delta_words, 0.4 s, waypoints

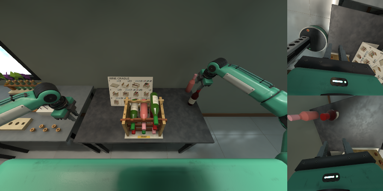R 412 501 530, 0 97 25, 0 25 -97, 49. L -400 506 268, 0 100 0, 0 0 100, 23. Base. Head 0 49. Camera 827, 0 76 65, 100 0 0

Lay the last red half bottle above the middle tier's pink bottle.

R right 68 down 7 away 52 tipnear 14 L left 1 B500500500 E503503
